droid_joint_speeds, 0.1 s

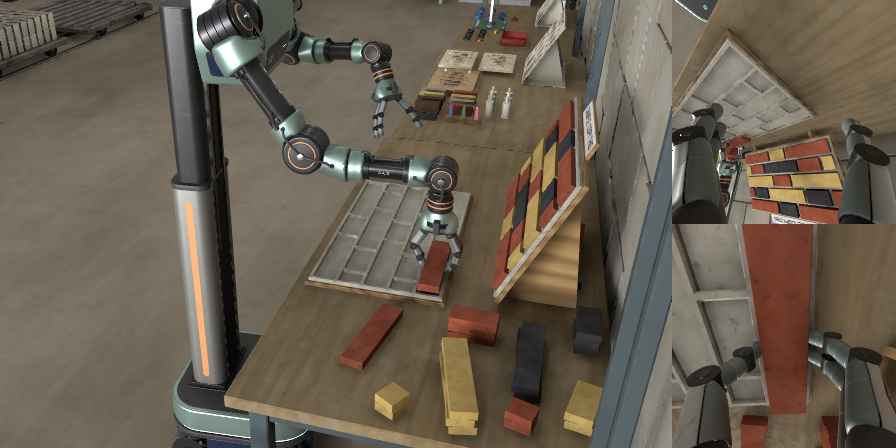R joints 30 3 60 3 -90 4, 573 -267 900, 0 0 -100, 99 -10 0, 44, tips 0 -30 145, 12 31 146, -12 31 146. L joints -16 47 123 59 -68 -116, 422 271 1033, 35 -40 -85, 74 67 0, 126, tips 0 75 145, 12 -74 147, -12 -74 147. Torso joints 880. Base. Camera 591 -1727 1791, -16 86 -48, 98 18 0

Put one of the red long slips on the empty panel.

[0.01, 0.00, -0.04, 0.00, 0.03, 0.00, 0.77, 0.000, 0.000, 0.000, 0.000, 0.000, 0.000, 0.000, 0.000, 0.000, 0.00, 0.00, 0.00, 0.00, 0.00, 0.00, 0.00, 0.000, 0.000, 0.000, 0.000, 0.000, 0.000, 0.000, 0.000, 0.000, 0.000, 0.000, 0.000, 0.00]
